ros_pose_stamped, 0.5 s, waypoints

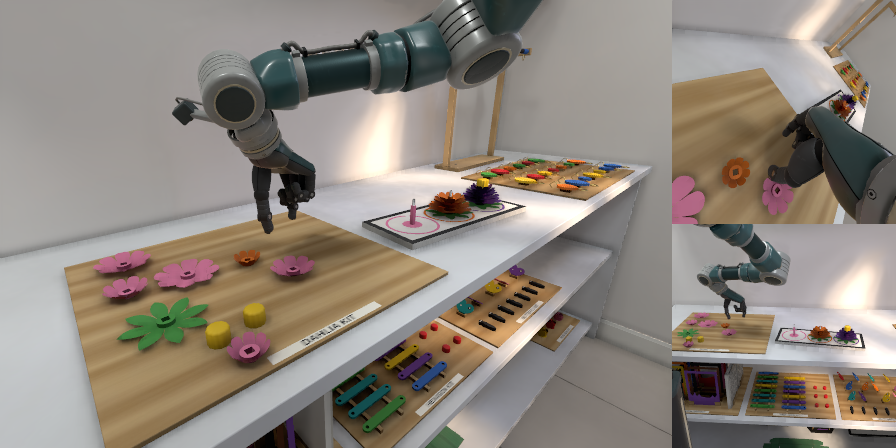R 484 -229 74, 0 1 -100, 16 -99 -1, 34, tips 15 13 124, 15 80 125, 6 44 74, -10 41 66, -22 40 60. Base. Camera 100 158 261, 54 -77 -35, -82 -57 -2
pose: {position: {x: 0.4845, y: -0.2291, z: 0.0740}, orientation: {x: -0.997, y: -0.081, z: -0.003, w: 0.003}}
gripper: {position: 0.0337}
thumb: {thumb_x: 0.0151, thumb_y: 0.0133, thumb_z: 0.1241}
index: {index_x: 0.0150, index_y: 0.0803, index_z: 0.1254}
middle: {middle_x: 0.0062, middle_y: 0.0436, middle_z: 0.0742}
ring: {ring_x: -0.0097, ring_y: 0.0407, ring_z: 0.0657}
little: {little_x: -0.0215, little_y: 0.0395, little_z: 0.0596}
base: {forward: 0.0000, left: 0.0000, turn_left: 0.000}

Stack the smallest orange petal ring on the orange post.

pose: {position: {x: 0.5129, y: -0.1735, z: 0.0461}, orientation: {x: -1.000, y: -0.025, z: -0.001, w: -0.001}}
thumb: {thumb_x: 0.0152, thumb_y: 0.0137, thumb_z: 0.1241}
index: {index_x: 0.0151, index_y: 0.0798, index_z: 0.1254}
middle: {middle_x: 0.0062, middle_y: 0.0436, middle_z: 0.0743}
little: {little_x: -0.0214, little_y: 0.0395, little_z: 0.0597}
